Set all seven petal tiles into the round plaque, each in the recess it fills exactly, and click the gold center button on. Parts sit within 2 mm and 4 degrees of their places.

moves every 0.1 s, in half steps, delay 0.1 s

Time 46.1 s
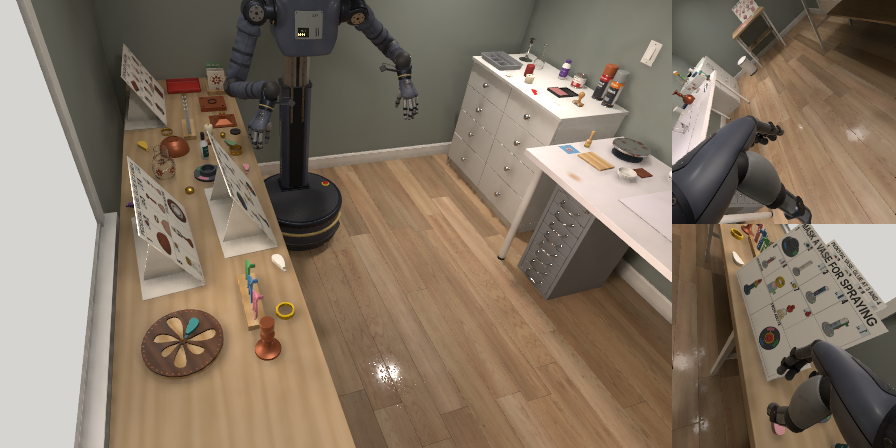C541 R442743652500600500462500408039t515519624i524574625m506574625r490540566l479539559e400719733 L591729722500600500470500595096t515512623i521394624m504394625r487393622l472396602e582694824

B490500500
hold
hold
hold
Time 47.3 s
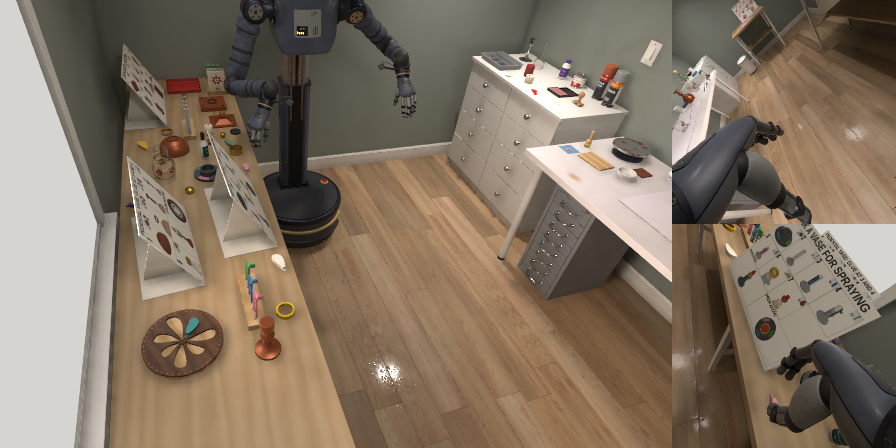C541 R439745657500600500456500410039t515519624i524574625m506574625r490540566l479539559e399720738 L590729726500600500470500595096t515512623i521394624m504394625r487393622l472396602e581694828

R476530511500530500500
R475532509500532500500
R475532509500530500500
R475534509500530500500
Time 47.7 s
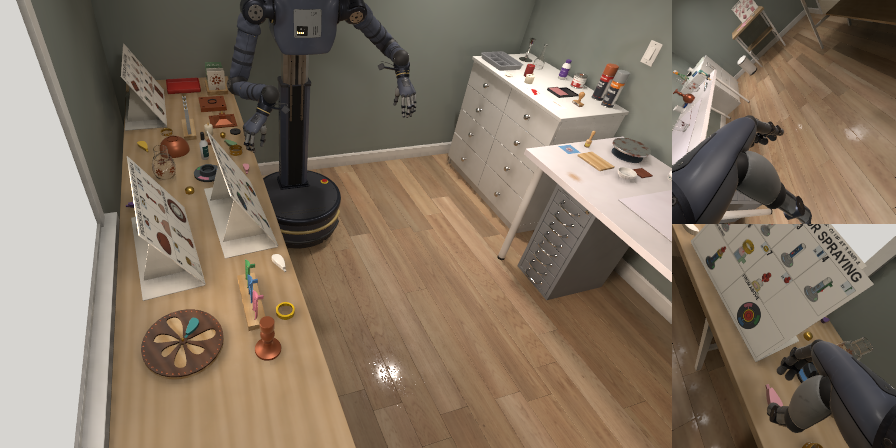C541 R434751659500600500438501422039t515519624i524574625m506574625r490540566l479539559e403722742 L590729726500600500470500595096t515512623i521394624m504394625r487393622l472396602e581694828

R475534507500532500500
R475534509500532500500
R473534510500530500500
R473530510500528502500e509502504
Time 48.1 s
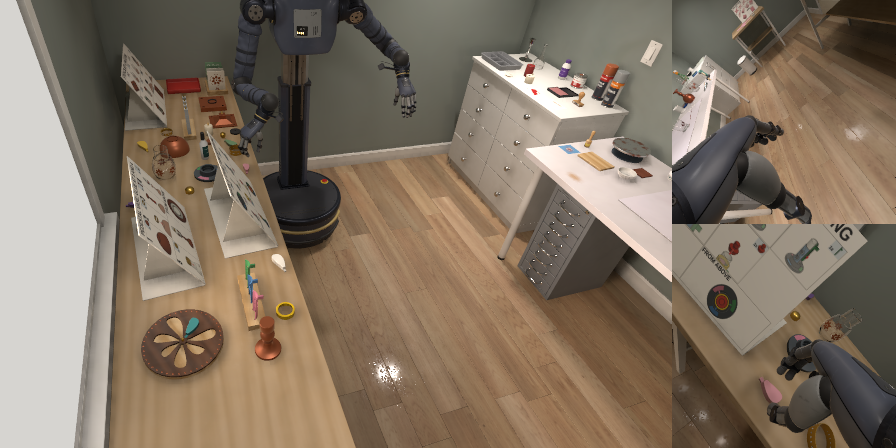C541 R428759661501600500421501439039t515519624i524574625m506574625r490540566l479539559e407723745 L590729726500600500470500595096t515512623i521394624m504394625r487393622l472396602e581694828

R478528511500526502500
R483522508500522500500
R487516507500516500500
R493510504500510500500
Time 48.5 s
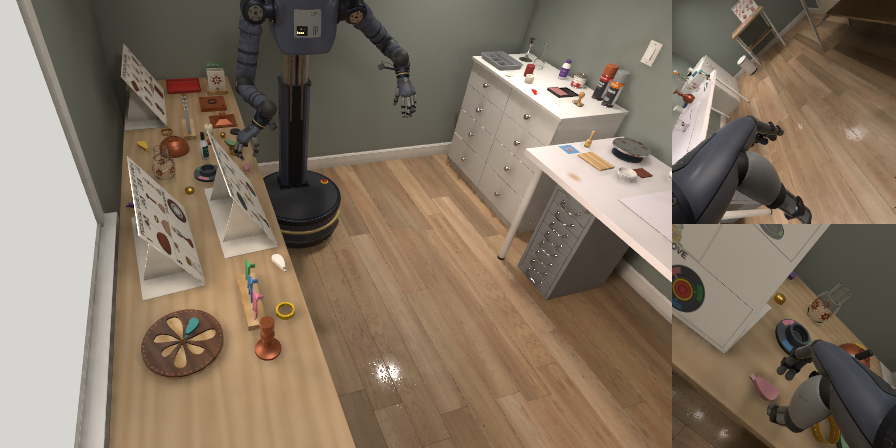C541 R423765663501600500410501455039t515519624i524574625m506574625r490540566l479539559e409723746 L590729726500600500470500595096t515512623i521394624m504394625r487393622l472396602e581694828

R496506501500506500500
R498502498500504500500
hold
hold
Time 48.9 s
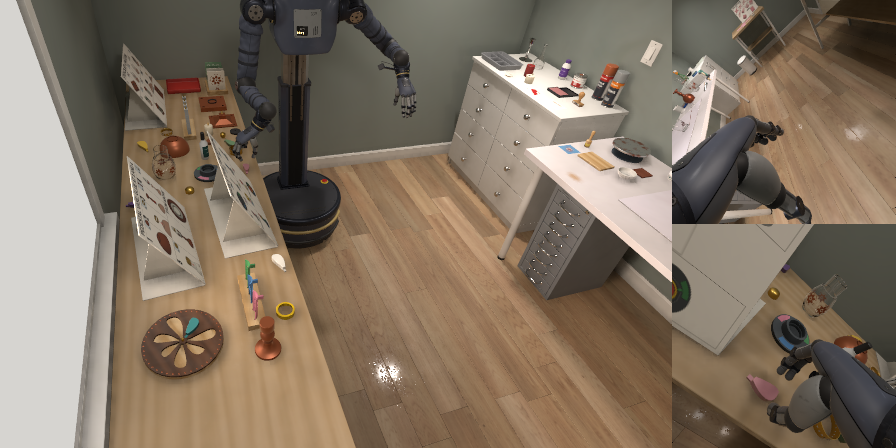C541 R422767663501600500408501461039t515519624i524574625m506574625r490540566l479539559e410724746 L590729726500600500470500595096t515512623i521394624m504394625r487393622l472396602e581694828

R498504500e489498498
R496512501e483498495
R494520501498500500500e478496494
R494528501
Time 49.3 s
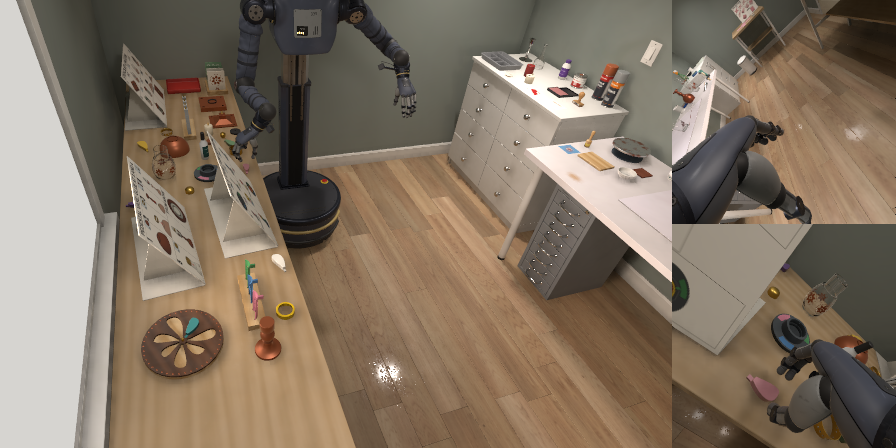C541 R422768663500600500408501461039t515519624i524574625m506574625r490540566l479539559e409723746 L590729726500600500470500595096t515512623i521394624m504394625r487393622l472396602e581694828

R494532501
R496532501500500502500
R498528498
R500524498
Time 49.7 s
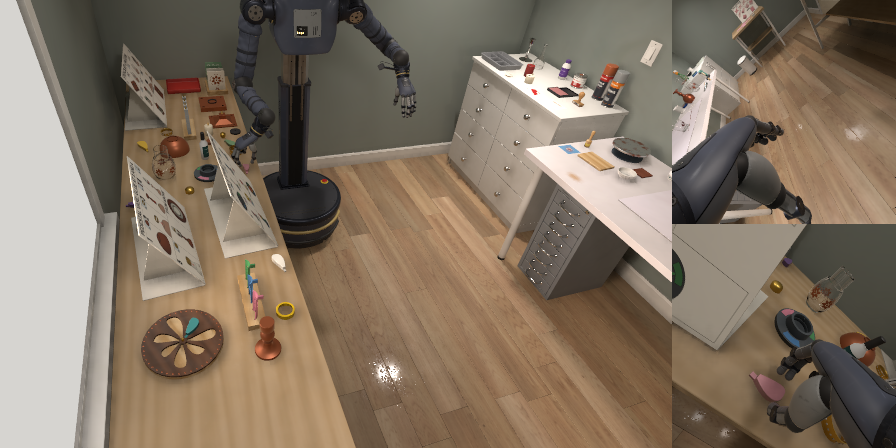C541 R421774663500600500408500461039t515519624i524574625m506574625r490540566l479539559e407723746 L590729726500600500470500595096t515512623i521394624m504394625r487393622l472396602e581694828

R500516498
R500508498
hold
hold
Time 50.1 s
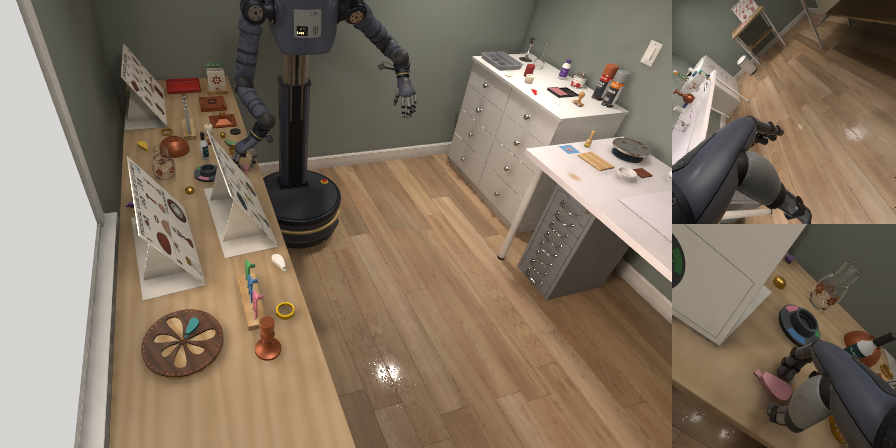C541 R420778663499600500408499461039t515519624i524574625m506574625r490540566l479539559e408723745 L590729726500600500470500595096t515512623i521394624m504394625r487393622l472396602e581694828

R500500500
hold
Rt500504500i500496500m500496500
Ri500495500m500495500
Rt500504500i500495500m500495500
Rt500504500i500495500m500495500
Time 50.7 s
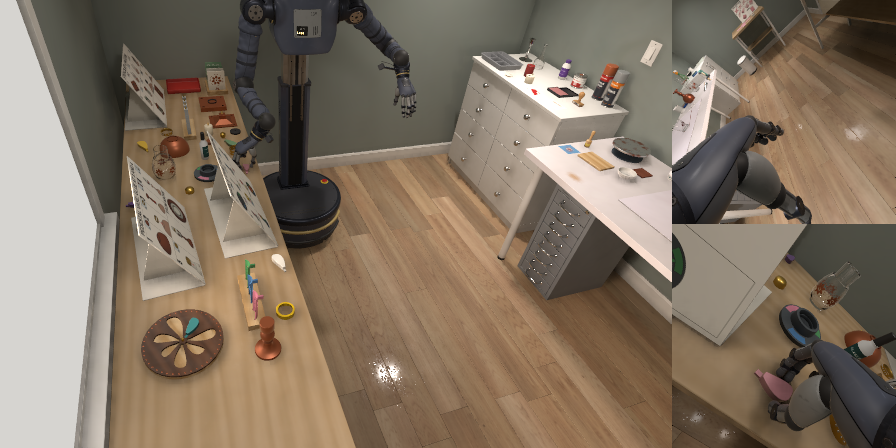C541 R420778663499600500408499461032t515523624i524570625m506570625r490540566l479539559e408723745 L590729726500600500470500595096t515512623i521394624m504394625r487393622l472396602e581694828

Ri500495500m500495500
Rt500504500i500495500m500495500
Rt500504500i500495500m500495500
Rt500499500i500495500m500501500
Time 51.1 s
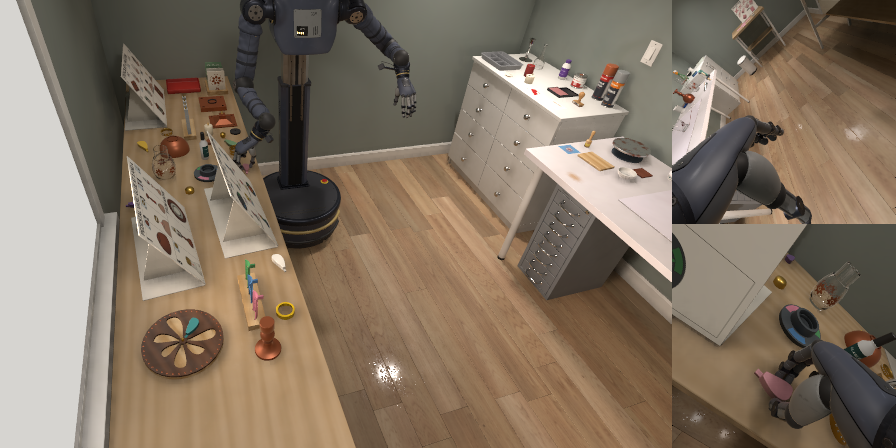C541 R420778663499600500408499461024t515525624i524564626m506565625r490540566l479539559e408723745 L590729726500600500470500595096t515512623i521394624m504394625r487393622l472396602e581694828

Rt500503499i500498499m500499499
Rt500508498i499498498m500497498r500500498l500500498
Rt501509498i499498499r500500497l500500497
Rr500500497
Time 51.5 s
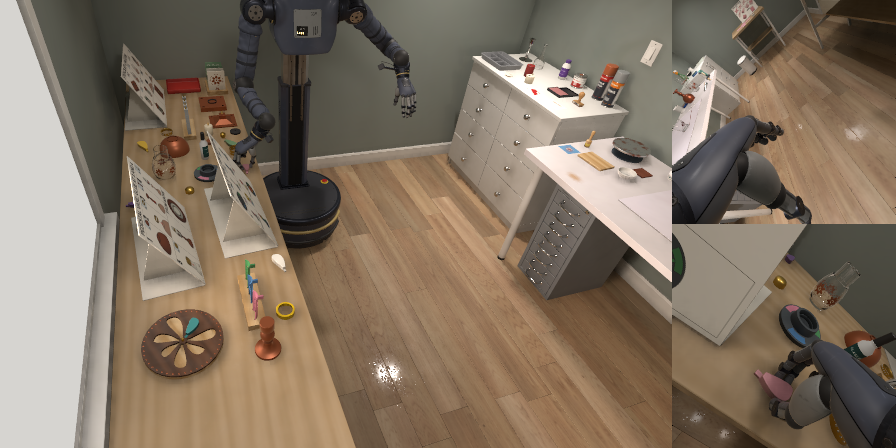C541 R420778663499600500408499461023t515526624i524563625m506564625r490540565l479539559e408723745 L590729726500600500470500595096t515512623i521394624m504394625r487393622l472396602e581694828

Rr500500497l501500497
Ri500496499m500496499r500500497
Rr500500497l500501498
hold
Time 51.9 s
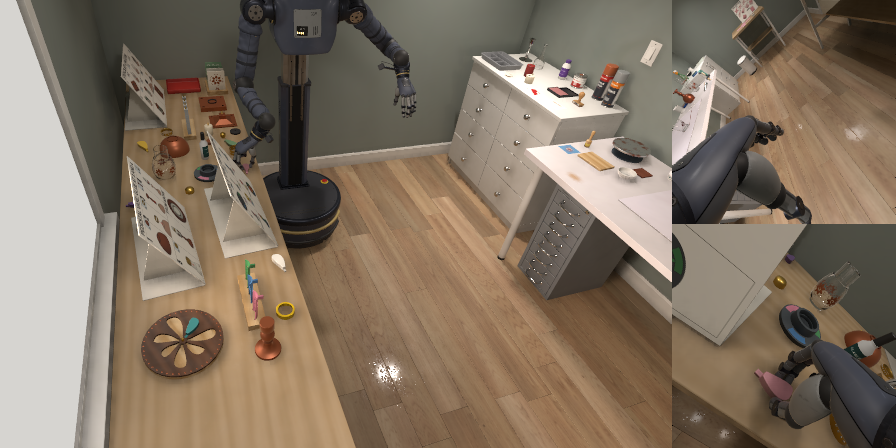C541 R420778663499600500408499461022t515526624i524564625m507564625r490540561l479539555e408723745 L590729726500600500470500595096t515512623i521394624m504394625r487393622l472396602e581694828

R500496500
R502492500r500501498l500501498
R502486502
R502482502
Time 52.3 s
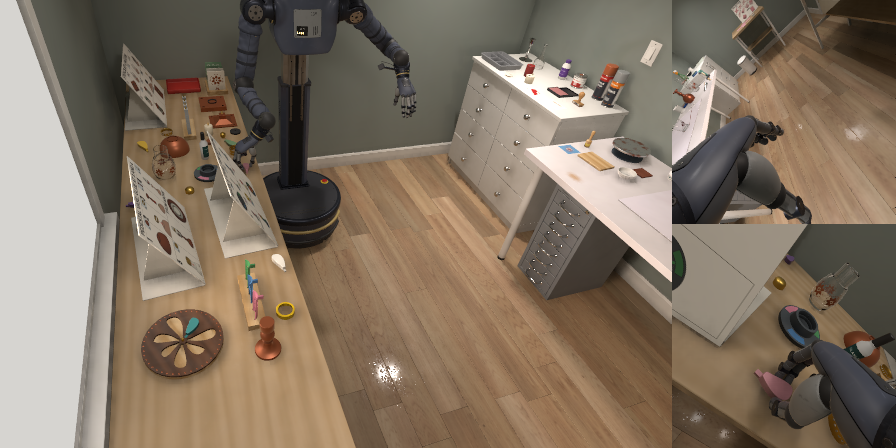C541 R421777663499600500408499461022t515526624i524563625m507564625r490540559l479540553e408723745 L590729726500600500470500595096t515512623i521394624m504394625r487393622l472396602e581694828

R500480502r499501499
R500478500e491498498
R500480500
R500480500
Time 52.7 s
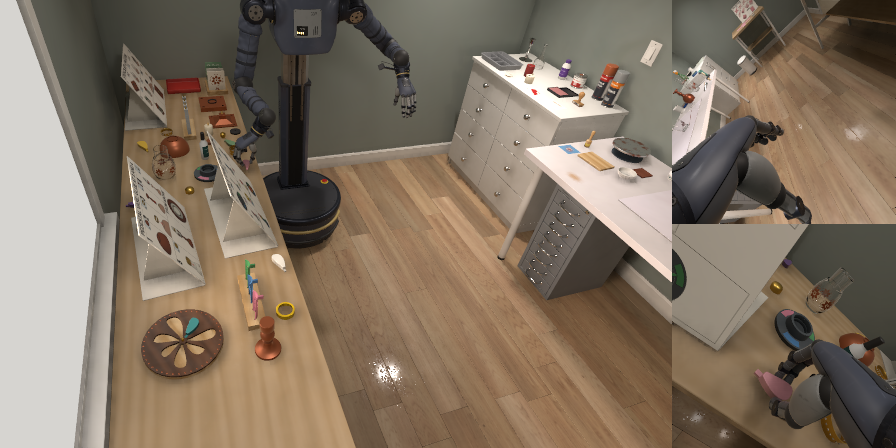C541 R421773663499600499408499461022t515526624i524563625m507564625r490541558l479541552e407723745 L590729726500600500470500595096t515512623i521394624m504394625r487393622l472396602e581694828

hold
R498496500
hold
hold
R504492501
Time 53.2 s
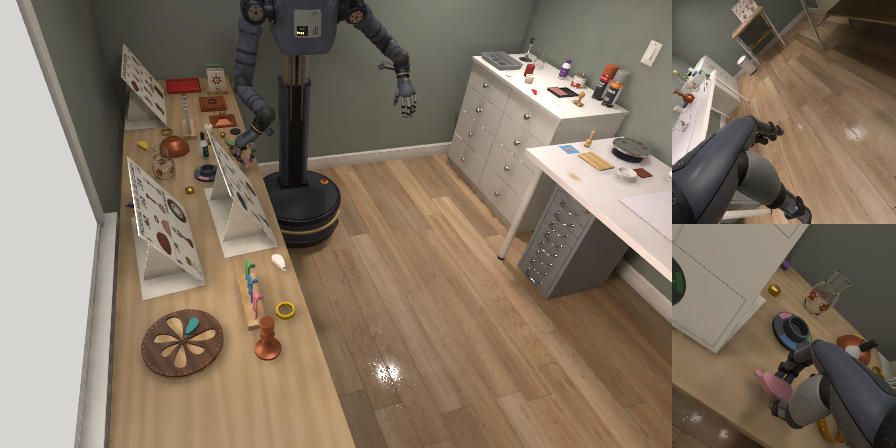C541 R421771663499600500408499461022t515526624i524563625m507564625r490541558l478541552e407723745 L590729726500600500470500595096t515512623i521394624m504394625r487393622l472396602e581694828

R512482500500498500500
R524466495500494500500
R533454493500492500500
R540450494500492498500
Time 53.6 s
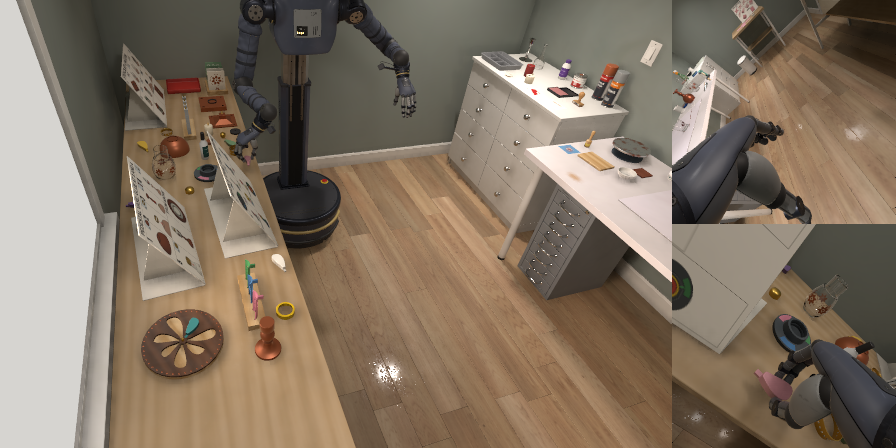C541 R423767663499600500409499459022t515526624i524563625m507564625r490541558l478541552e408723744 L590729726500600500470500595096t515512623i521394624m504394625r487393622l472396602e581694828

R540454498502492498500
R538458498502492500500
R532464497500492500500e510498480
R524474497
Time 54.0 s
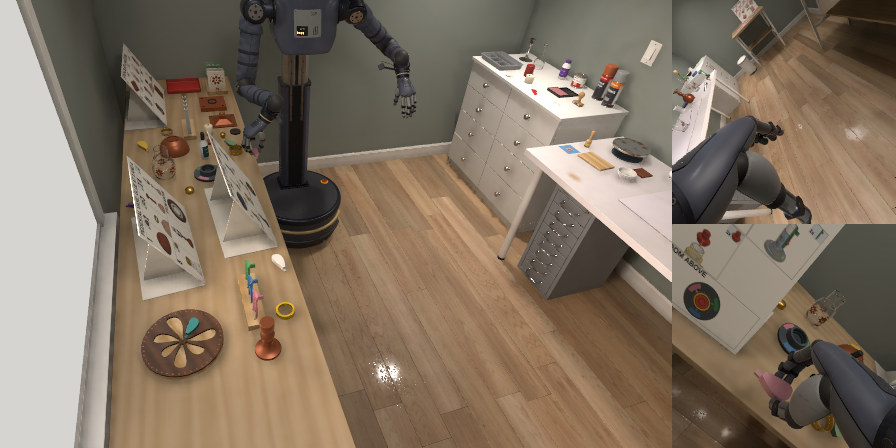C541 R432756662500600500412500453022t515526624i524563625m507564625r490541558l478541552e411723741 L590729726500600500470500595096t515512623i521394624m504394625r487393622l472396602e581694828

R514484497500498500500
R508492498
hold
hold
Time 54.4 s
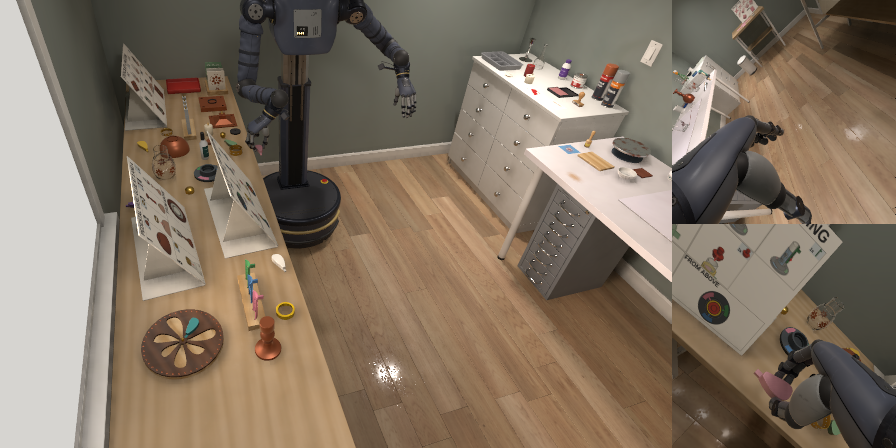C541 R436752661500600500413500451022t515526624i524563625m507564625r490541558l478541552e413723739 L590729726500600500470500595096t515512623i521394624m504394625r487393622l472396602e581694828

hold
B501500500
B504500500
B508500500
R500502498 B512500500
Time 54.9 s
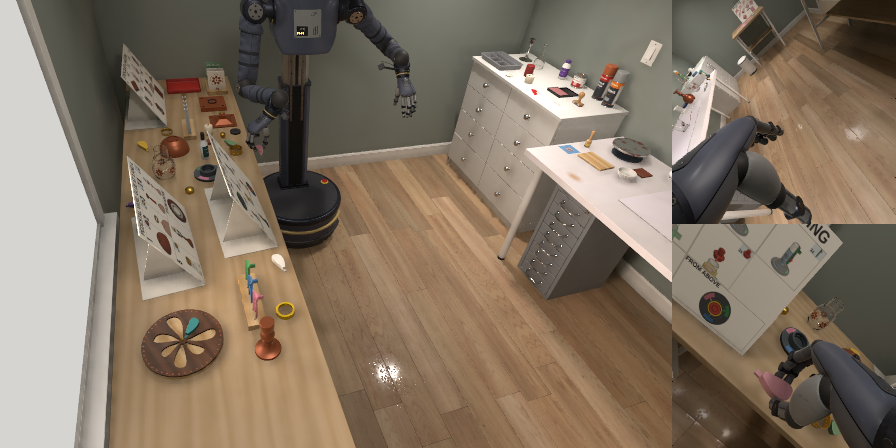C541 R436752661500600500413500451022t515526624i524563625m507564625r490541558l478541552e413723738 L590729725500600500470500595096t515512623i521394624m504394625r487393622l472396602e581694827

B516500499
B520500499
B524500500
B528500500
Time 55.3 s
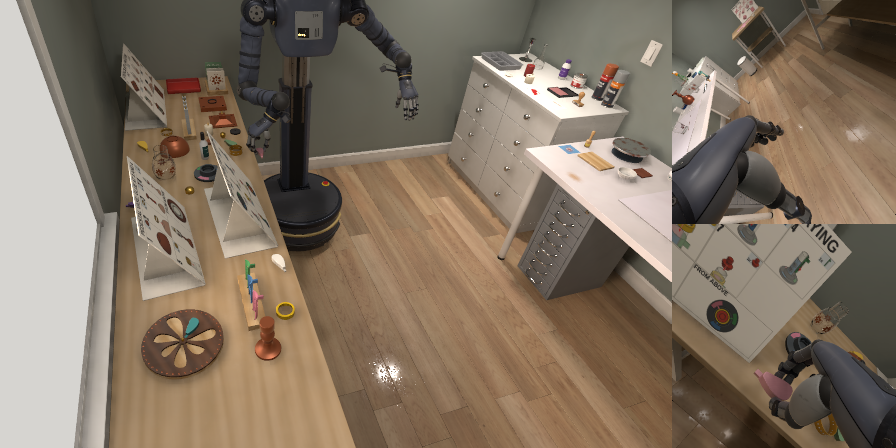C541 R438752656500600500413500451022t515526624i524563625m507564625r490541558l478541552e415723732 L592729720500600500470500596096t515512623i521394624m504394625r487393622l472396602e583694821

B531500500
B535500499
B539500499
B543500499
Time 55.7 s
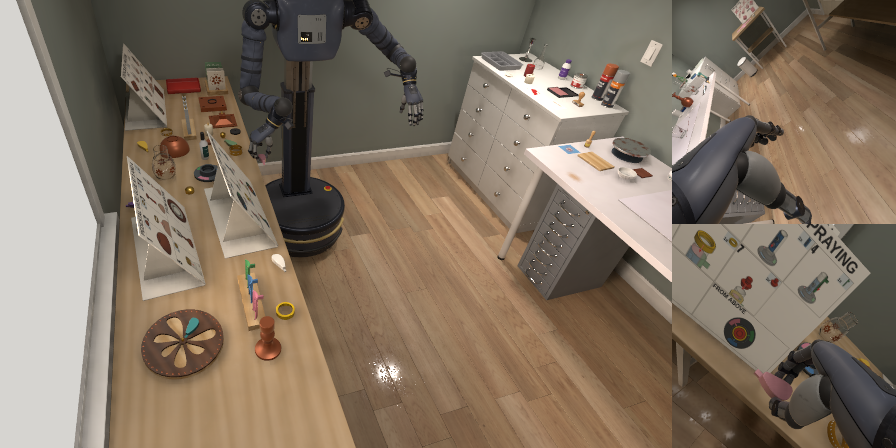C541 R442752641500600500413500452022t515526624i524563625m507564625r490541558l478541552e419723719 L596729705500600500470500596096t515512623i521394624m504394625r487393622l472396602e587694808

B546500499
B549500499
B552500499
B555500499
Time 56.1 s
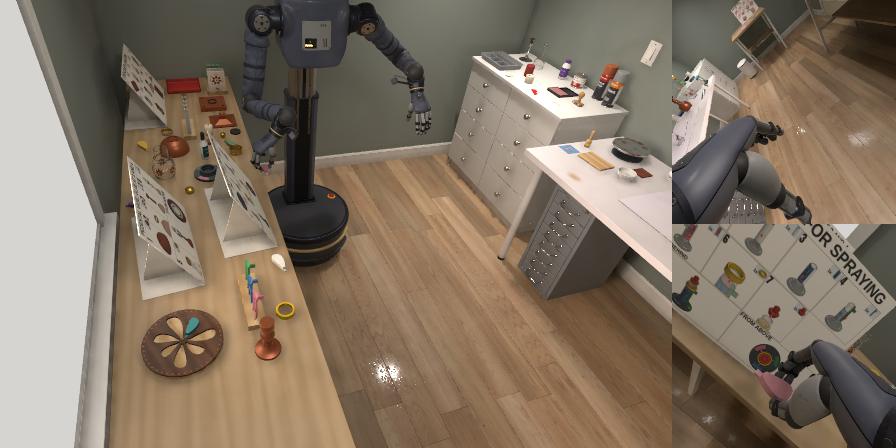C541 R447752622500600500412500452022t515526624i524563625m507564625r490541558l478541552e425723699 L602729686500600500471500596096t515512623i521394624m504394625r487393622l472396602e593694788

B557500499
B560500499
B562500499
B565500499
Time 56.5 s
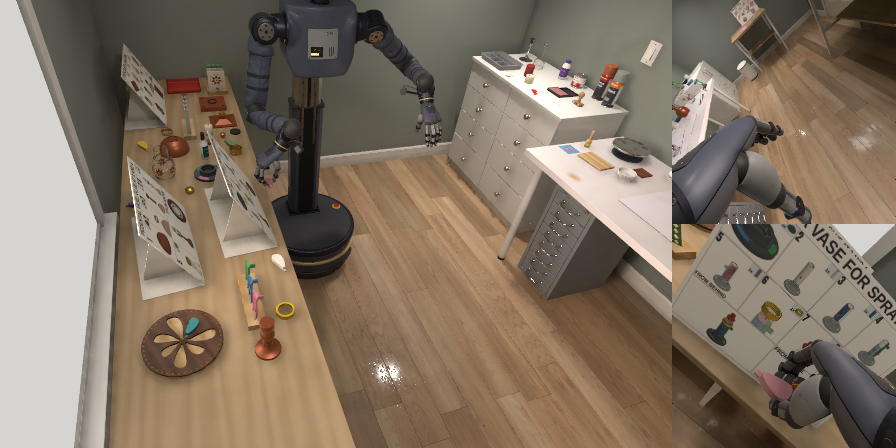C541 R454752598500600500412500452022t515526624i524563625m507564625r490541558l478541552e432723675 L609729661500600500471500596096t515512623i521394624m504394625r487393622l472396602e601694764

B567500499
B568500499
B570500499
B571500499
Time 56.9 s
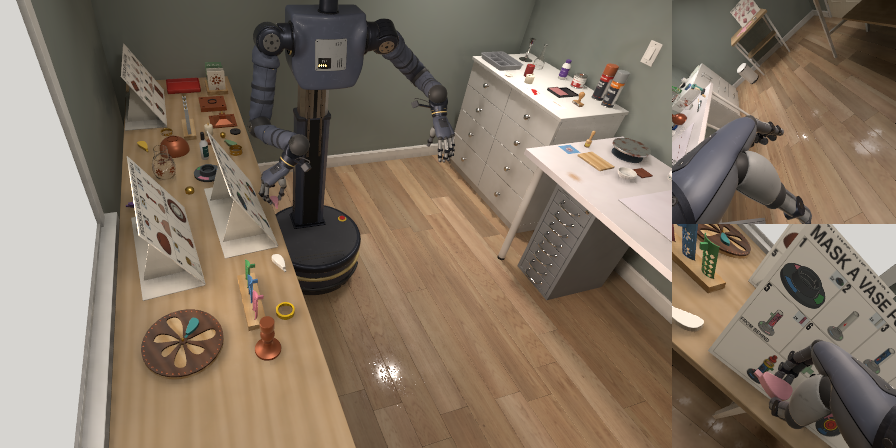C541 R462752570500600500412500452022t515526624i524563625m507564625r490541558l478541552e440723648 L617729633500600500471500596096t515512623i521394624m504394625r487393622l472396602e609694735

B572500498
B573500498
B575500499
B575500499
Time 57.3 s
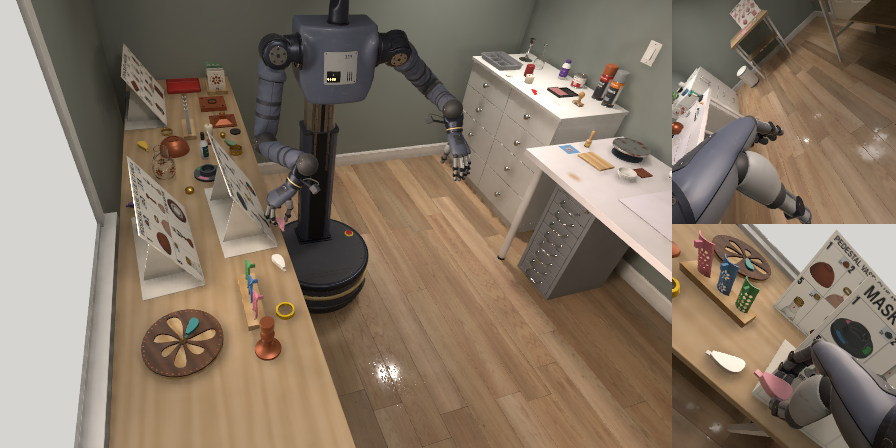C541 R471752540500600500412500453022t515526624i524563625m507564625r490541558l478541552e449723617 L626729602500600500472500596096t515512623i521394624m504394625r487393622l472396602e619694704

B575500499
B574500498
B574500498
B574500499
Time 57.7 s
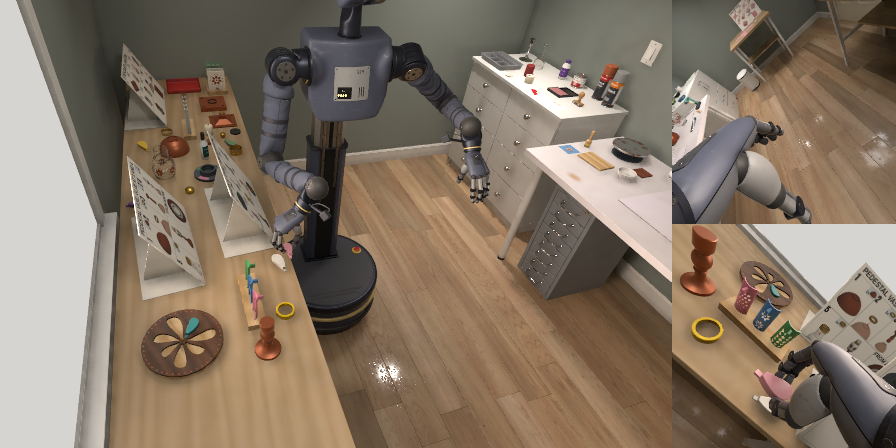C541 R480752508500600500412500453022t515526624i524563625m507564625r490541558l478541552e458723586 L635729569500600500472500596096t515512623i521394624m504394625r487393622l472396602e628694672

B574500499
B573500499
B571500499
B570500499
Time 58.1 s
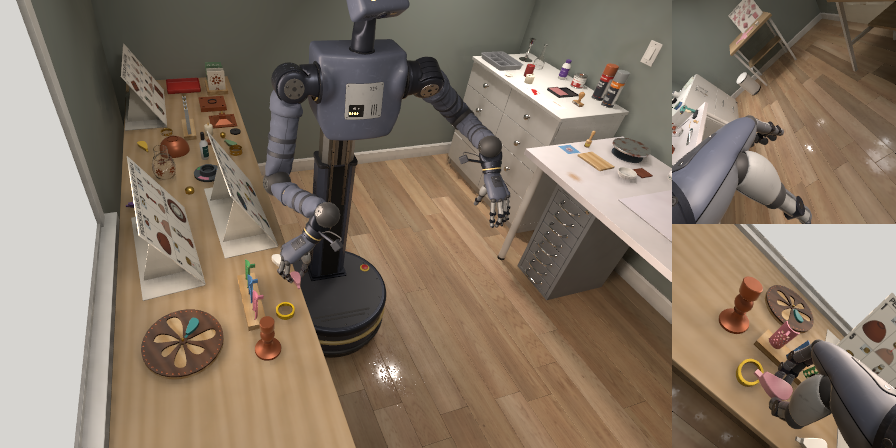C541 R489752477500600500412500453022t515526624i524563625m507564625r490541558l478541552e467723554 L644729538500600500472500596096t515512623i521394624m504394625r487393622l472396602e637694640

B568500498
B567500498
B565500499
B563500499
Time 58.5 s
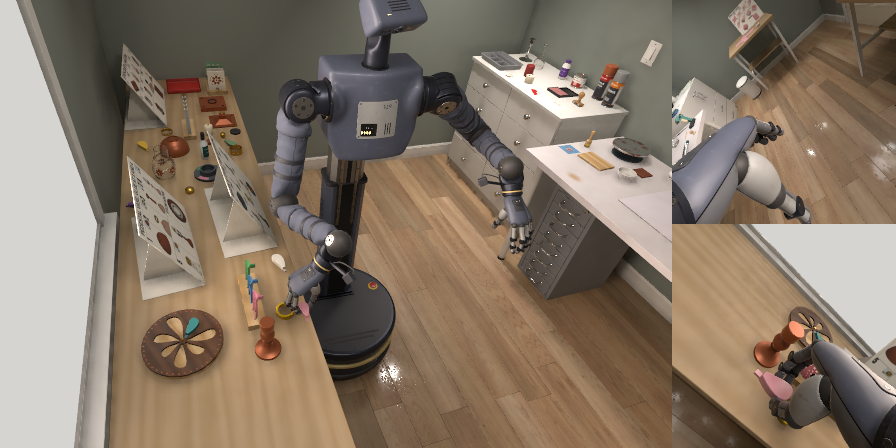C541 R497752448500600500411500454022t515526624i524563625m507564625r490541558l478541552e475723525 L652729508500600500473500596096t515512623i521394624m504394625r487393622l472396602e646694611

B560500499
B557500499
B555500499
B552500499
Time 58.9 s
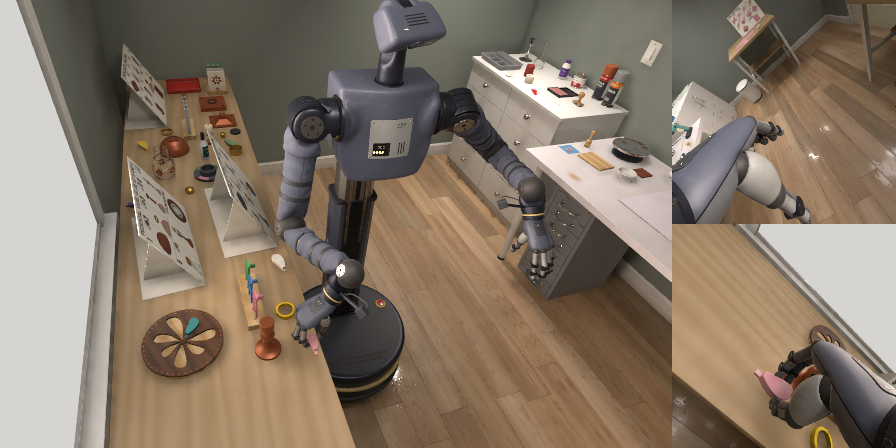C541 R504753422500600500411500454022t515526624i524563625m507564625r490541558l478541552e483723500 L660729482500600500473500596096t515512623i521394624m504394625r487393622l472396602e653694584

B549500499
B546500499
B543500499
B539500499
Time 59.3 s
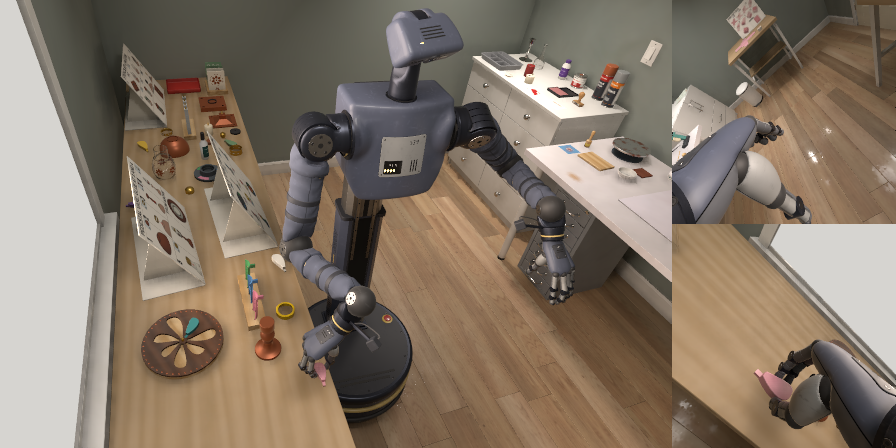C541 R509753401500600500411500454022t515526624i524563625m507564625r490541558l478541552e488723479 L665729460500600500473500596096t515512623i521394624m504394625r487393622l472396602e659694563

B535500500
B532500500
B528500500
B524500499
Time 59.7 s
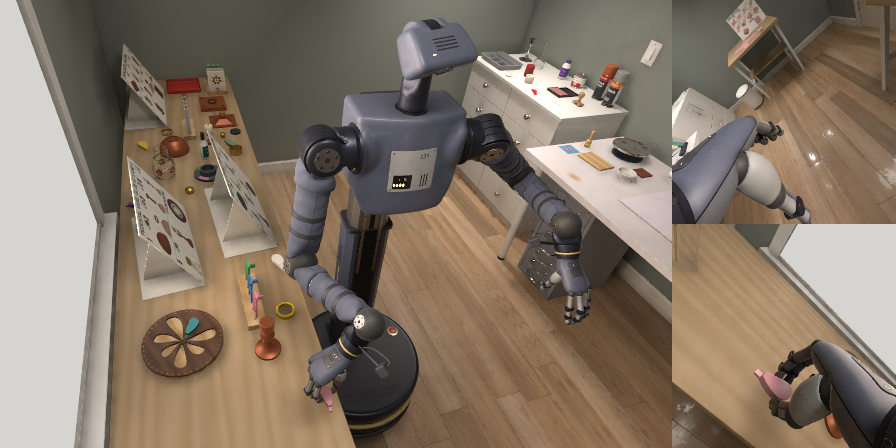C541 R513752385500600500411500454022t515526624i524563625m507564625r490541558l478541552e493723463 L669729445500600500473500596096t515512623i521394624m504394625r487393622l472396602e664694547

B521500499
B517500500
B512500500
B508500500
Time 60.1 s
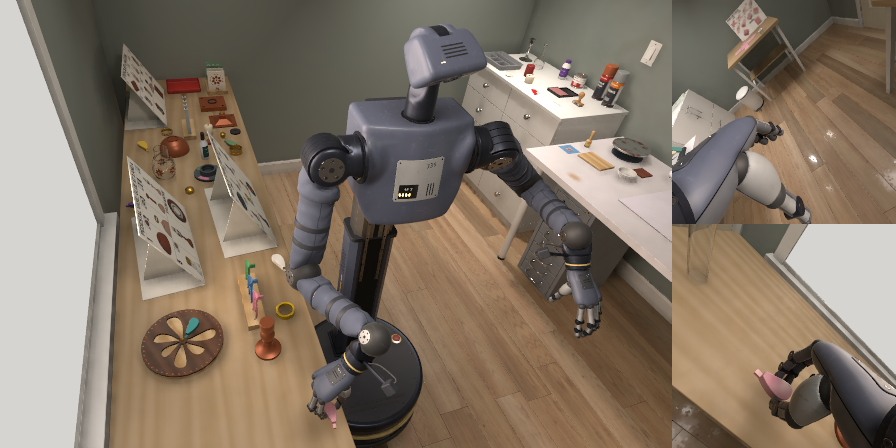C541 R515753376500600500411500454022t515526624i524563625m507564625r490541558l478541552e495723454 L672729435500600500474500596096t515512623i521394624m504394625r487393622l472396602e666694538

hold
hold
hold
hold
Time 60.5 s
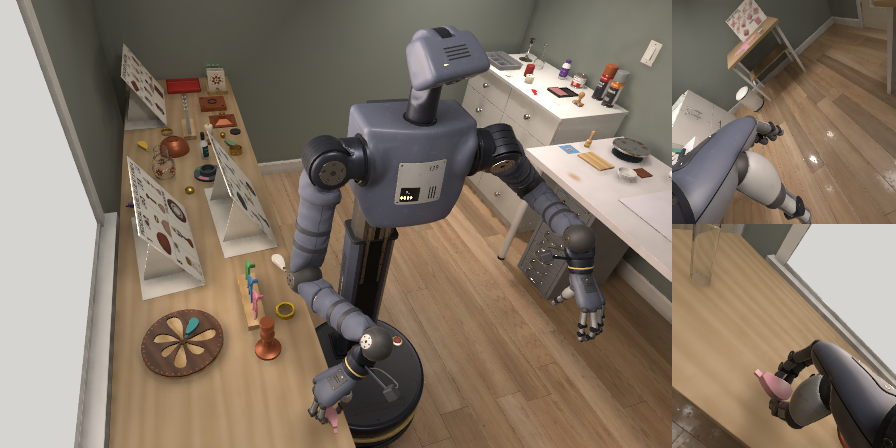C541 R516752374500600500411500454022t515526624i524563625m507564625r490541558l478541552e495723452 L672729433500600500474500596096t515512623i521394624m504394625r487393622l472396602e667694536

hold
hold
R492500502500504500500
R481502506500508500500
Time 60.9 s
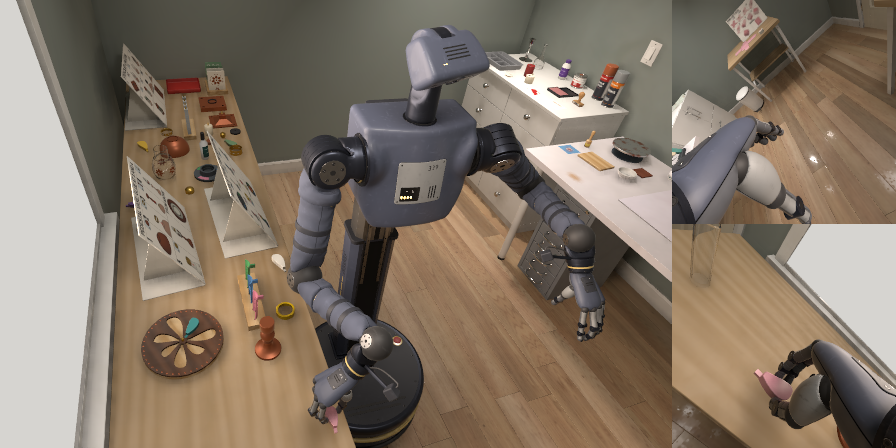C541 R516752374500600500411500454022t515526624i524563625m507564625r490541558l478541552e496723453 L672729433500600500474500596096t515512623i521394624m504394625r487393622l472396602e667694536

R465504509500516500500
R449504510500522500500
R435504513500528500500
R428504517500532500500
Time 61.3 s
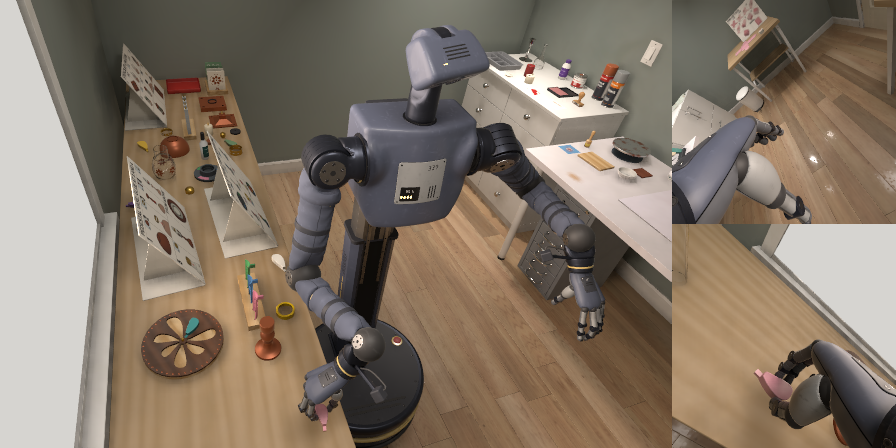C541 R509753376500600500406500465022t515526624i524563625m507564625r490541558l478541552e494723454 L672729434500600500473500596096t515512623i521394624m504394625r487393622l472396602e667694536

R424506520500534502500
R425510522500534502500t501506499i499496499r500501500e482498512
R426512519500534500500
R426512517500534500500
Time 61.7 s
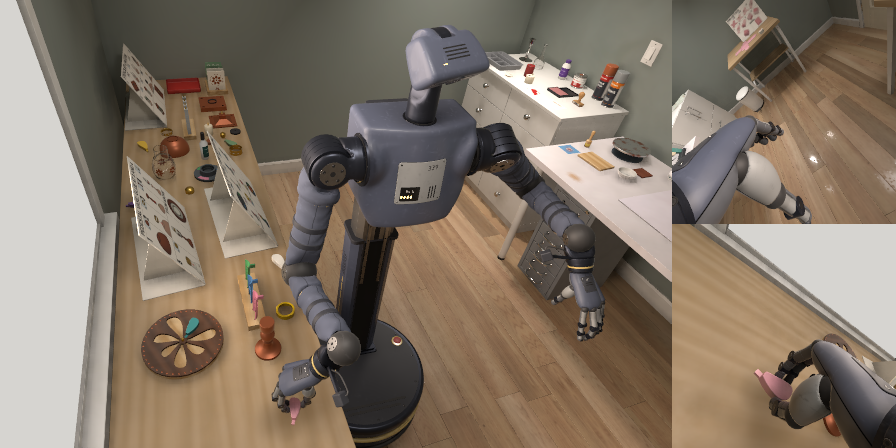C541 R495754380500600500401500486022t515526624i524563625m507564625r490541558l478541552e491723458 L672729434500600500473500596096t515512623i521394624m504394625r487393622l472396602e667694536

R426510519502532500500
R425508522502532502500
R425506524500534502500
R430504527500534502500
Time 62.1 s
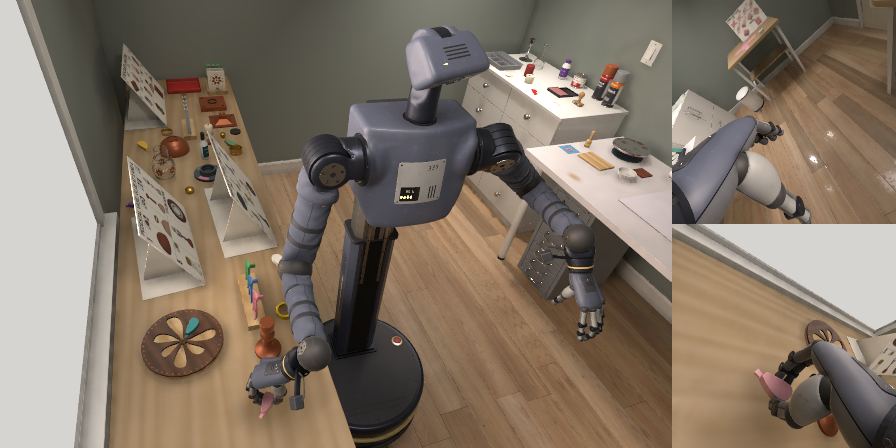C541 R476757384500600500401500514022t516526624i523563625m507563625r490542558l478541552e488723459 L672729433500600500474500596096t515512623i521394624m504394625r487393622l472396602e667694536

R438504527500534500500
R444504526500534500500
R454504524500534502500e521504494
R462504522500532502500e538506488
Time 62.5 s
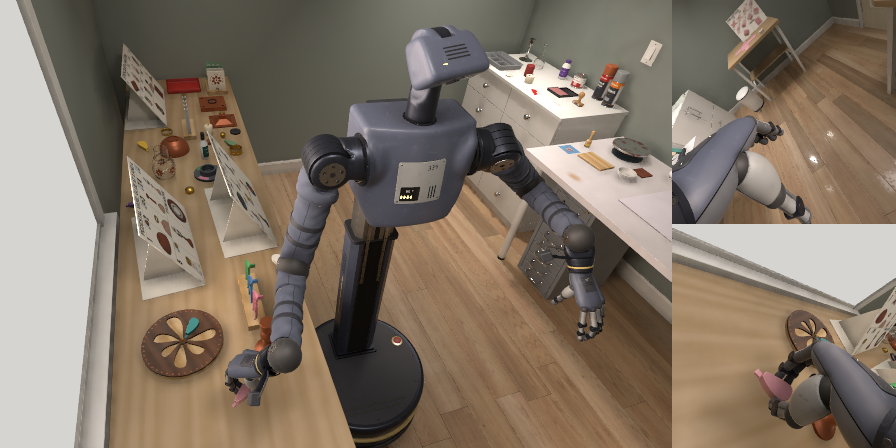C541 R462758390501600500408500540022t516526624i523563625m507563625r490542558l478541552e487722460 L672729434500600500474500596096t515512623i521394624m504394625r487393622l472396602e667694536

R470506523500532500500e540506486
R472506524500534500500e535504483
R470506524500534502500e532500479
R470506524500532502500e528498478
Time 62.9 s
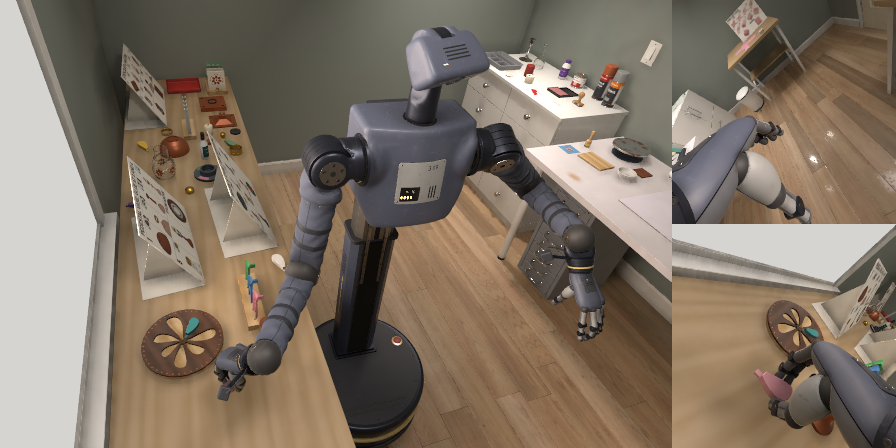C541 R455759395501600500419500559022t516526624i523563625m507563625r490542558l478541552e495724457 L672729433500600500473500596096t515512623i521394624m504394625r487393622l472396602e667695536

R470506524500532500500e523496475
R470504524500534500500e517496472
R472504524500534502500e512494471
R473504526500534502500e510494471
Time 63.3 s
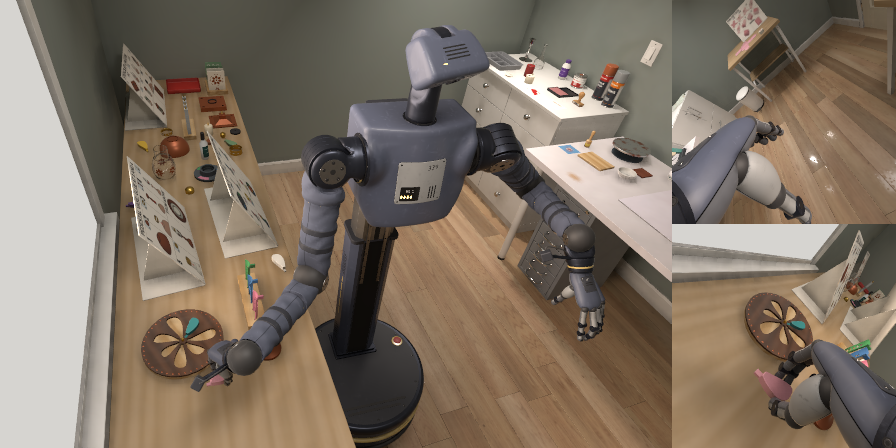C541 R447761401501600500440501580022t516526624i523563625m507563625r490542558l478541552e500723451 L672729433500600500474500596096t515512623i521394624m504394625r487393622l472396602e667694536

R473504526500534500500e507492472
R473504528500532500500e502492471
R471502528502532502500e502490469
R473500526500534502500
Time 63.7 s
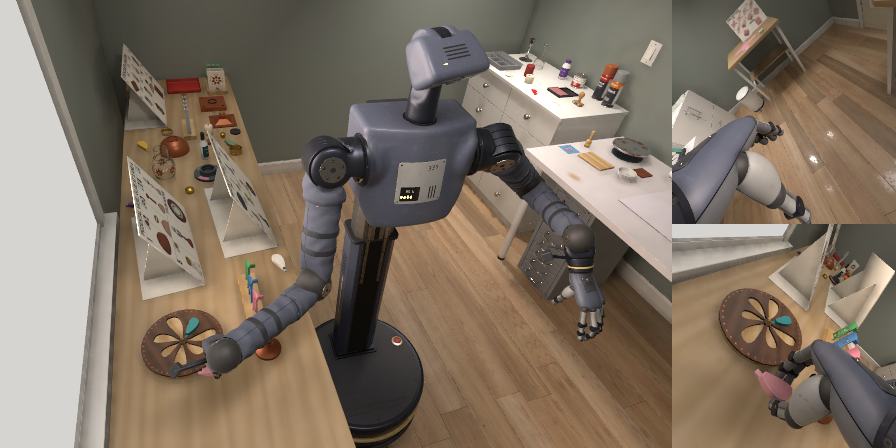C541 R441762407500600500462501592022t516526624i523563625m507563625r490542558l478541552e502721445 L672729433500600500474500596096t515512623i521394624m504394625r487393622l472396602e667694536

R473500528500534500500e494488469
R472502530500532500500
R473504528500532500500e491486467
R473504526500534500500e490482459
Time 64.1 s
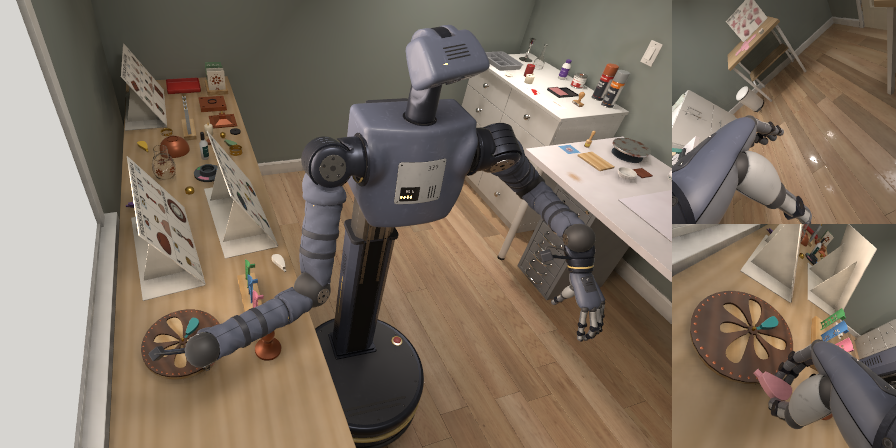C541 R435762413500600500487500599022t516526624i523563625m507563625r490542558l478541552e500719439 L672729433500600500474500596096t515512623i521394624m504394625r487393622l472396602e667694536

R471502526500534500500t499507499i500497499e484480460
R471502526502532502500e478480464
R473502526502530502500e477478466
R476504523500528500500e475478468
